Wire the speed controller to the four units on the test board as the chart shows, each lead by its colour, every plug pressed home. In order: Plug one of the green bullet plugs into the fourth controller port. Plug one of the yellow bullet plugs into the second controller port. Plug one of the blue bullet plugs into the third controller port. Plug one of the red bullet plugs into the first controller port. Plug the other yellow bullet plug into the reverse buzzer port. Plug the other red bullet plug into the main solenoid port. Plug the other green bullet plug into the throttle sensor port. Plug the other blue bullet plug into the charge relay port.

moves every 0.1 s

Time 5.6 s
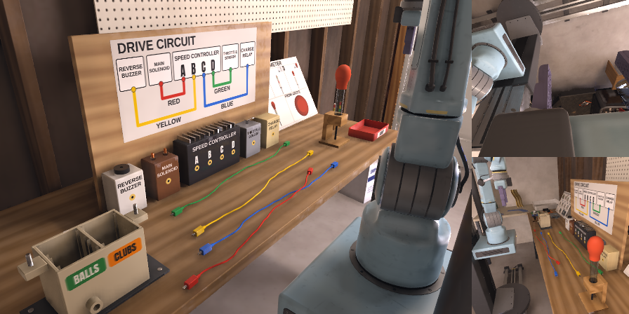C524 R607527477500600500565500576072e583466400

hold
R495503499500499500500
R486507498500497501494
R472512496501493502500
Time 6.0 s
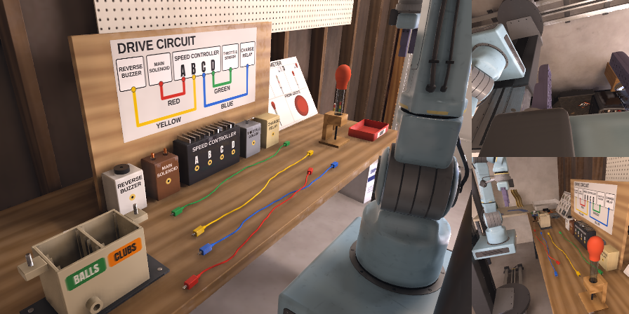C524 R602529477499600500563500578066e582466399

R457517494502487503495
R447520493503484503500
R444522492503483504496
R443522492502483505500
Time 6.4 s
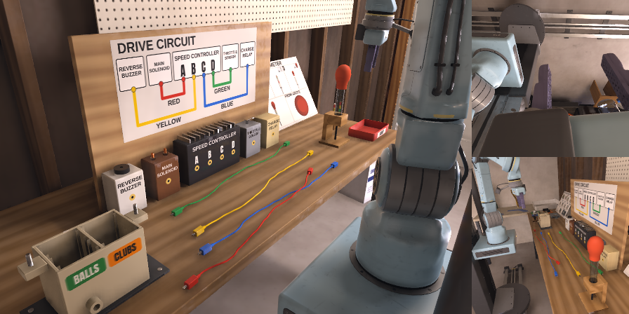C524 R579538473493600503542500591057e578465394

R443523492502483505495
R444523493502483504500
R444523493501483505495
R443523493501482505500
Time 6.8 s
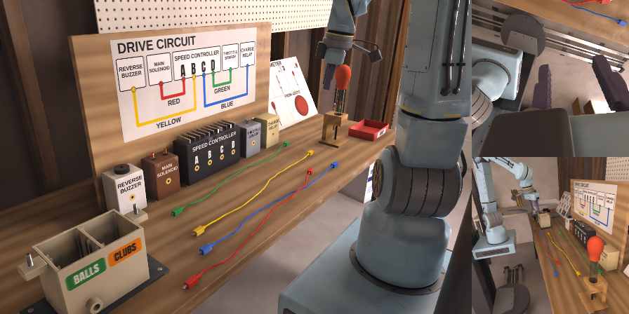C524 R555549470486599502517500599047e576465395

R445523493501483505496
R446522493500483505500
R444523495500483505495
R444523495500483506500
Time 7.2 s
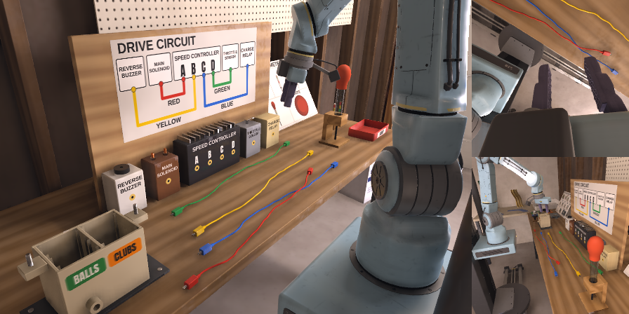C524 R530559467479598498491500600038e574467404

R445523494500483506496
R446523493499482505500e490511539
R446523492499482505495e488514541
R446522492499483505500
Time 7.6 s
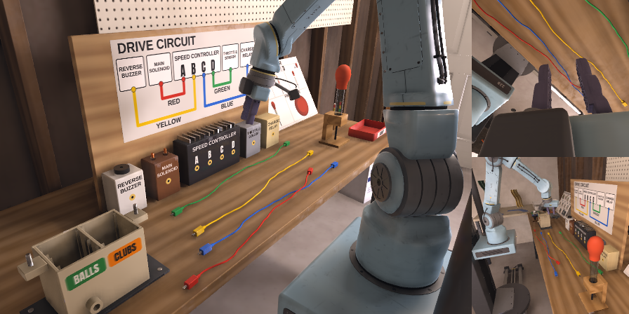C524 R507569464473596490465500593030e569471421

R444522493498483505496
R443524495498483505500
R444525496498483504500
R450531495498483504500
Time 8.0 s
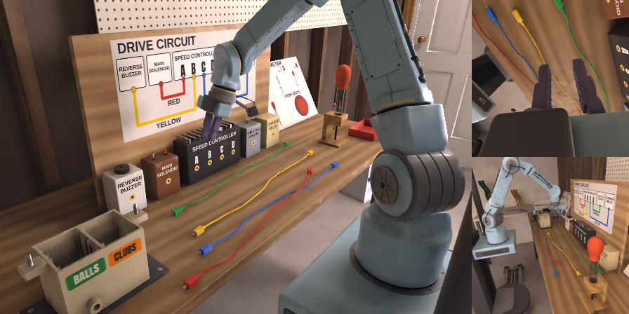C524 R482579461472594479441500581026e557482438

R457540495497483504500
R467547496497484504500
R475552495497485504503
R484553494498489503500
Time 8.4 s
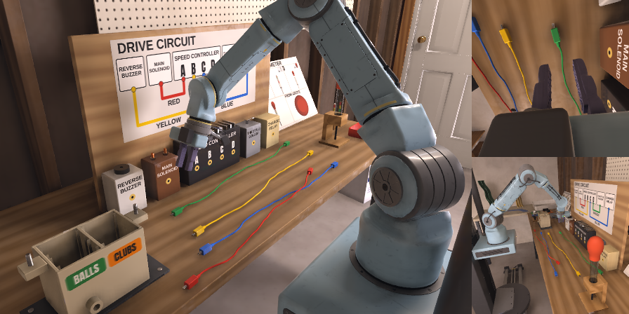C524 R469600458473591468424500565028e544499455

R491552495499494502500
R496543497500497501495
R499529499500499500500
R500514499
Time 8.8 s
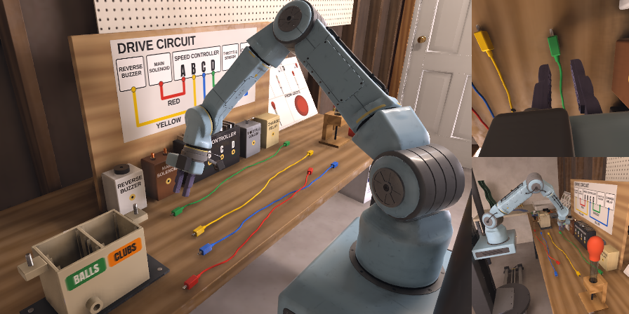C524 R467616456474591467421500562024e538512462

hold
hold
hold
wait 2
R499504499500499500500
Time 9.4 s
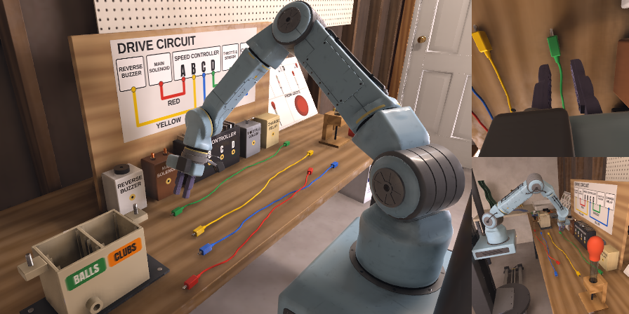C524 R467617456474591467421500562024e537512462

R499508497500497500500
R497512494500495500500
R496515493500495500500
R496516493500497500500
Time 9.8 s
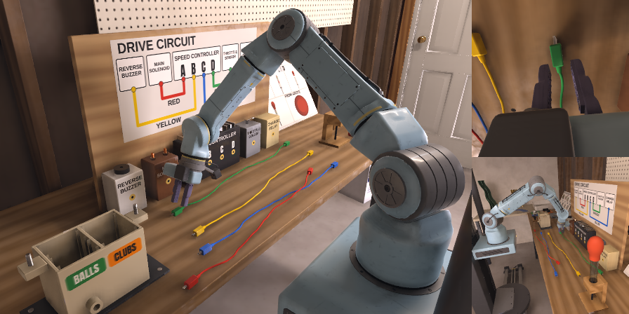C524 R466622454476591465418500557024e535516463

R497514494
R498510496
R499507498
hold
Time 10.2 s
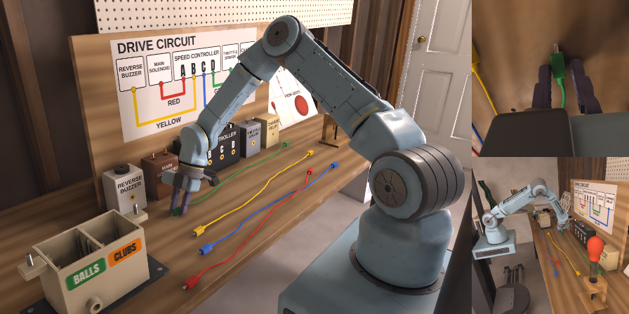C524 R465626452476591465417500556024e532520464

R500501500
R500501500500499500477
hold
R500500500500500500500
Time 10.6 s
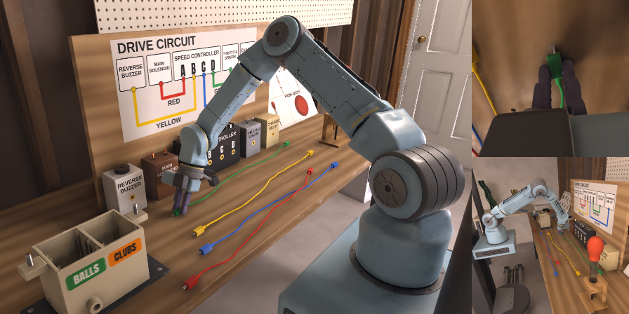C524 R465626452476591465417500556014e532520464

hold
hold
hold
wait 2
R499491499500502500500
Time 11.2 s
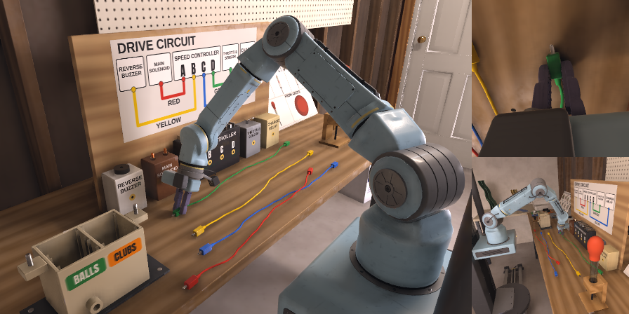C524 R465626452476591465417500556013e532520464

R498479498500504500500
R497462498500510500500
R498449499500517500500
R502441501500521500500
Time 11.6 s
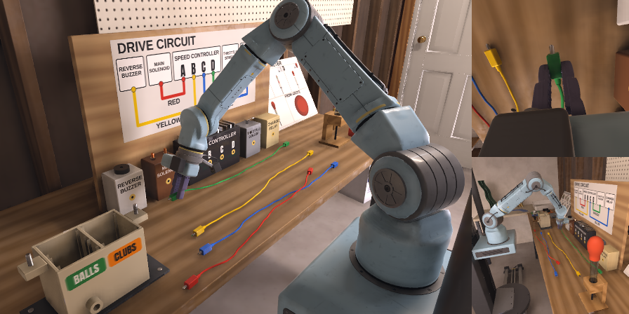C524 R464611451471591469427500568013e536507458

R506439506500522500500
R515444515500522500500
R525454525499522500500
R534468536499523500500
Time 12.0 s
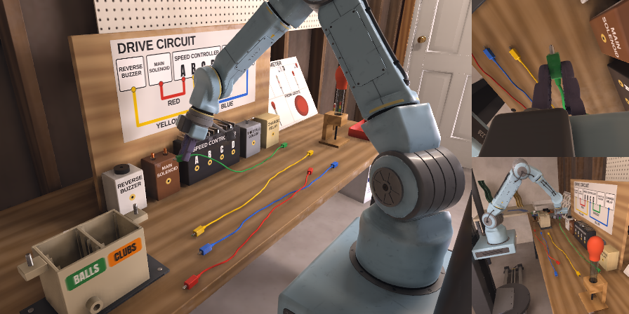C524 R471587458462590481454500589013e549489445

R539481543500523500500
R542494545500522500500
R545501547500523500500e521494499
R545504547500523499500
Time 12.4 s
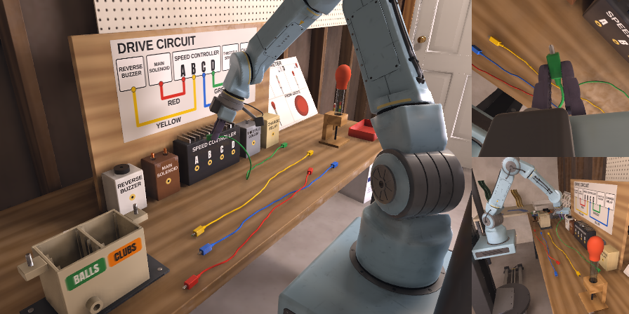C524 R489583477457590494487500599013e561484443

R545505546500523499500
R544508546500523500500
R542512547500523500500
R535523545500523500500
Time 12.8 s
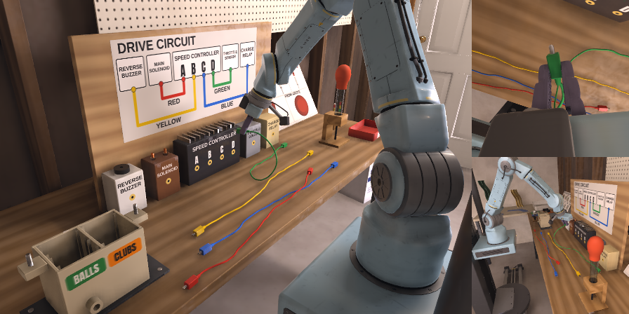C524 R506585495458590507518501598013e568485446

R526535540501523500500
R509548530501522499500
R492555520500521499500
R480549518500518500500
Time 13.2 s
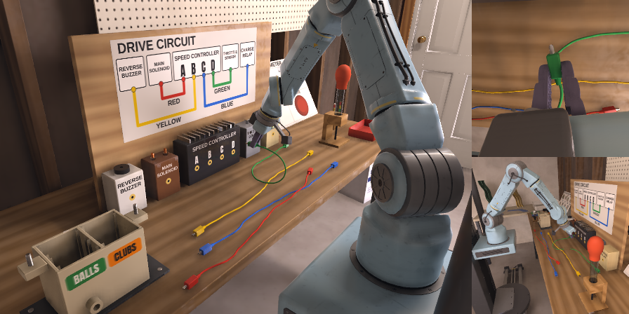C524 R514605512464591522553501585013e563496458

R476538518501515500500
R479522514501509500500
R485511510
R493504505500501500500
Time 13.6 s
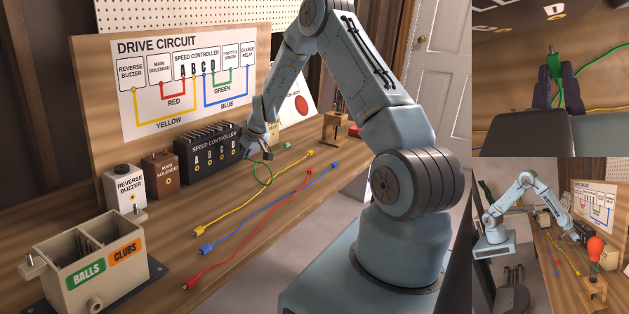C524 R506616518468590528565500576013e551505463

hold
hold
hold
hold
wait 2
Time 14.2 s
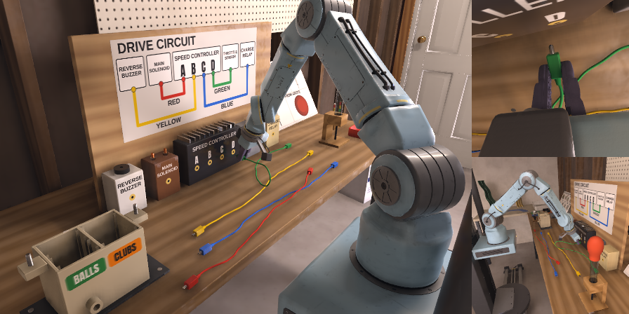C524 R505617519468591528566500575013e550506463

R500499502
R500498505
R500498506
R500499505
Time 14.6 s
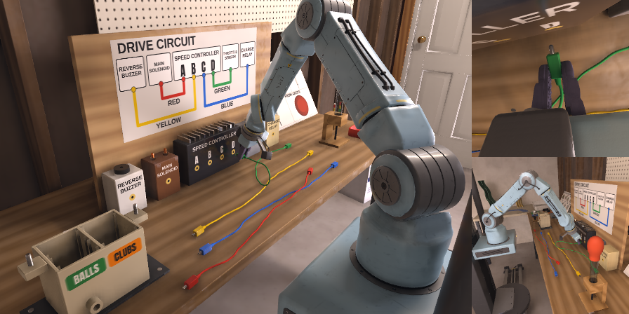C524 R505616520468591527566500575013e550506463

R500499506
R500498506
R498499504
R496500503
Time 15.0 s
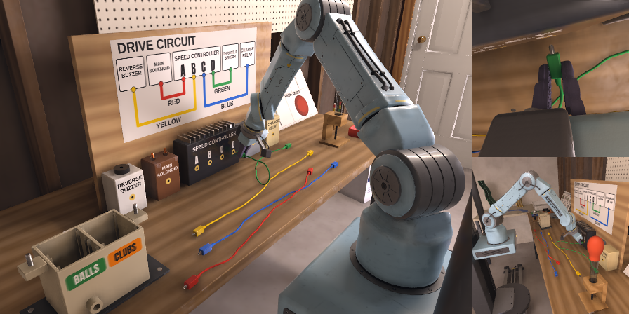C524 R505616522468591527566501576013e549507464

R496500504
R496500504
R496500503
R496500504501500500500
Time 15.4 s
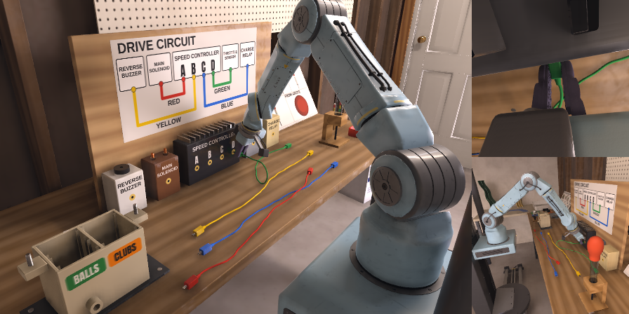C524 R503616524468591527566501575013e548508464

R495500504
R495500505
R494500506
R493500507
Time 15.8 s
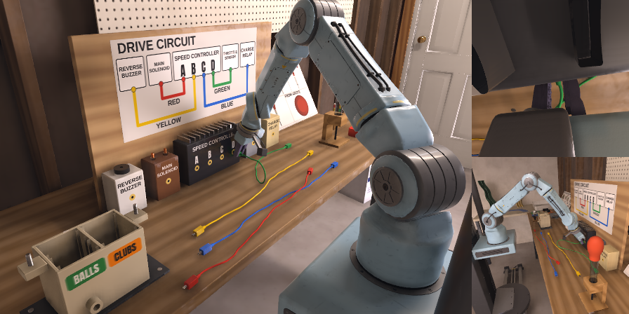C524 R502616525468591527566500575013e546509464

R493500507
R500500500500500500500
hold
hold
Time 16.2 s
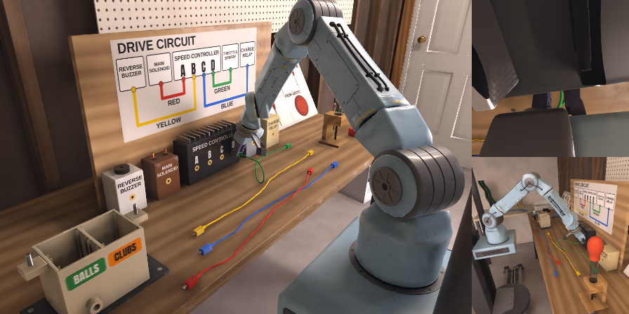C524 R502616525468591527566500575013e546509464

hold
hold
hold
R501500500501500500500
hold
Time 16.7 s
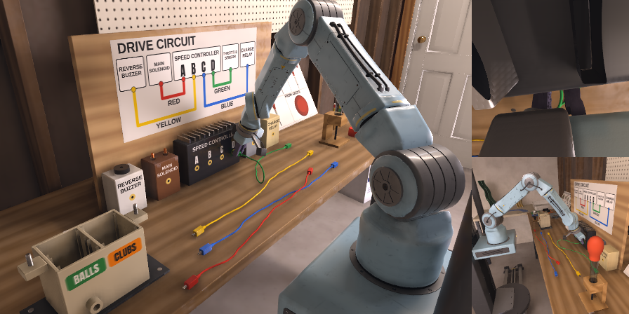C524 R502616525468591528566500575013e546509464

hold
R501500500500500500515
R501500500500500500511
hold
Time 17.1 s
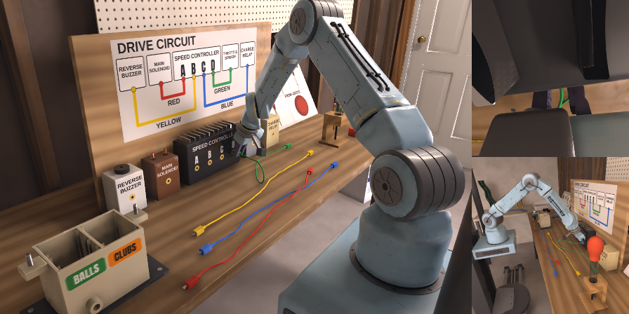C524 R502616525468591528565500576022e546509464

hold
hold
hold
R503494497
R505487494500502500500
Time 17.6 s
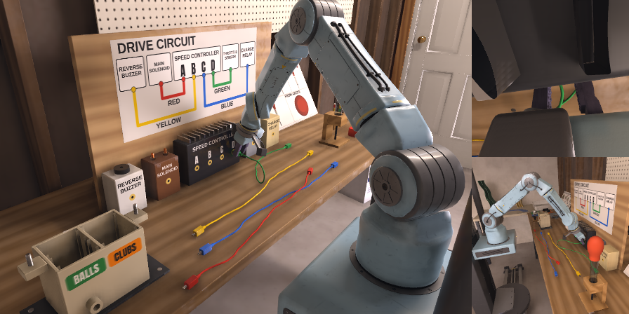C524 R502615525468591528566500576024e547508463

R511477492500509500500
R516472493500516500500
R526477500500521500500
R534487509500524500500
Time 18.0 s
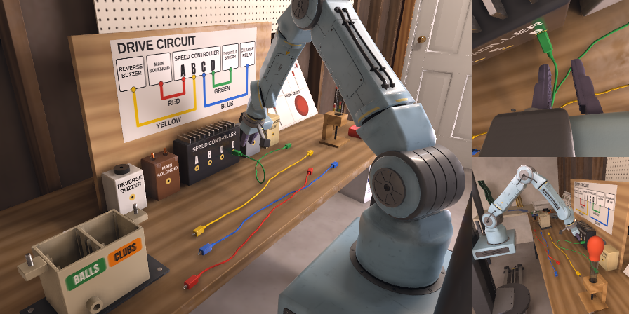C524 R510605522475590534580500560024e545498455

R537497515500525500500
R537502517500525500500
R538505517499525500500
R539505518500525500500
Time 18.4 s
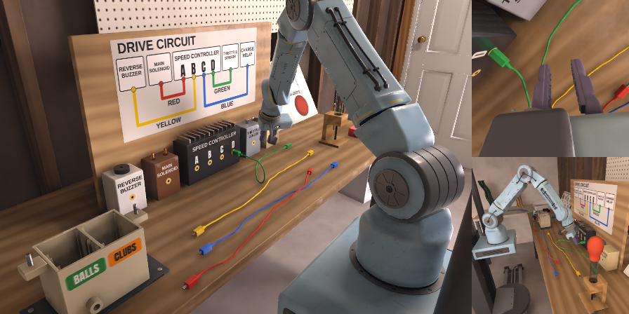C524 R526605529489591541597501525024e542499453

R538504518500524499500
R538504517500524499500
R538504517500525500500
R539504518500525500500
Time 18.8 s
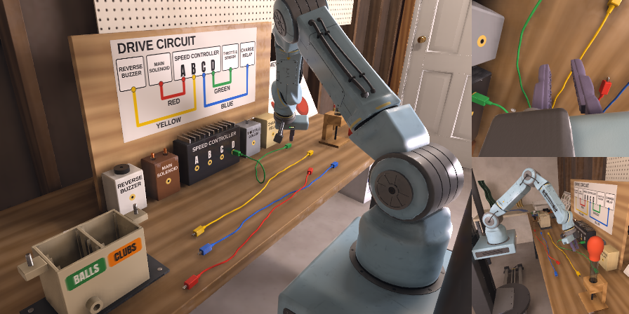C524 R543606537505591542599500488024e536505455

R538507519500525499500
R537511518500525499500
R532515517500523500500
R527518516500520500500
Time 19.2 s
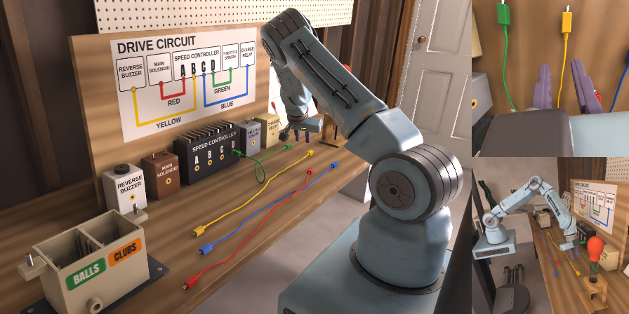C524 R559611545520591537588500453024e530518462

R518518513500514500500
R509515508500507500500
R504508504
hold
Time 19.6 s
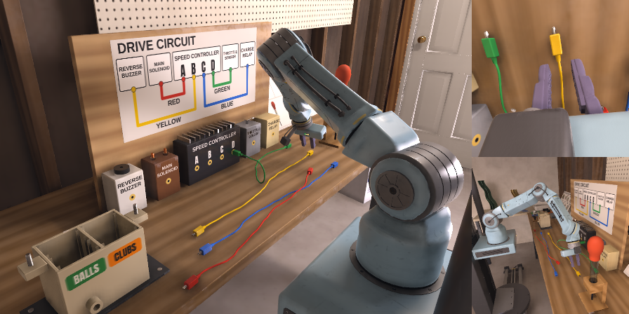C524 R564617549525591534581500441024e529527466

hold
hold
R501503501500501500500
R502507503
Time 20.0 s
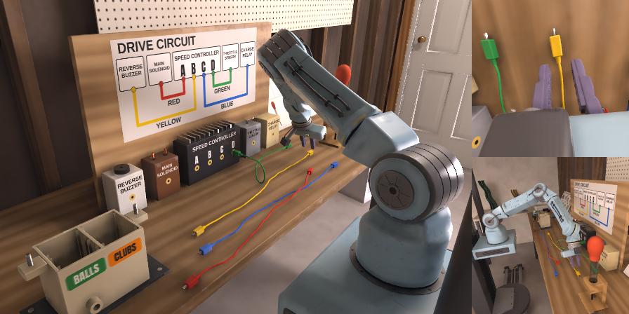C524 R565618549525591534581500441024e529527467

R503512506500502500500
R504515507500503500500
R504515506
R505513505
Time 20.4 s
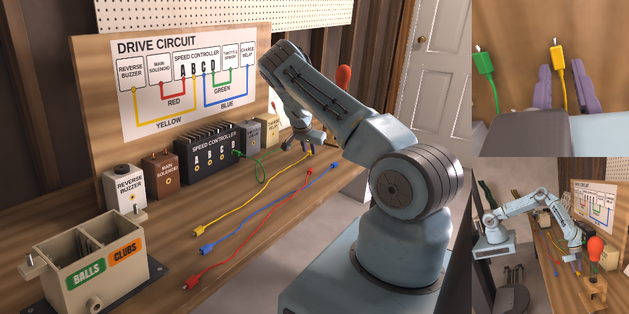C524 R566624552526591533579500439024e530533470

R503509504
R502506502
R500503501
hold
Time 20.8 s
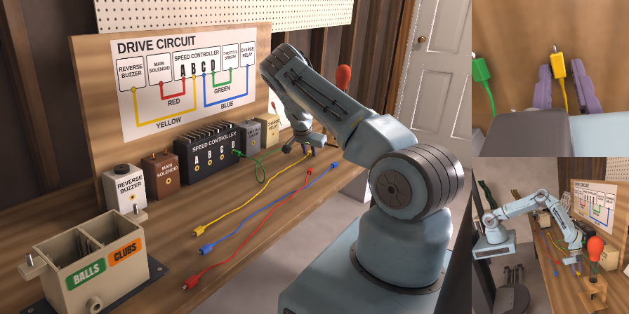C524 R567626553526591533579500439024e531536471

R500500500
R500500500500500500476
R500500500
hold
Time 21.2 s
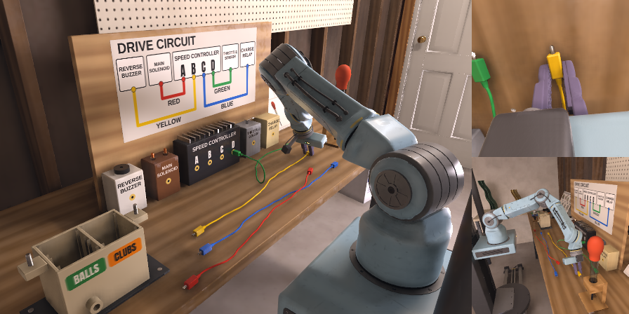C524 R567626553526591533579500439014e531536471

hold
hold
hold
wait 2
R500491500
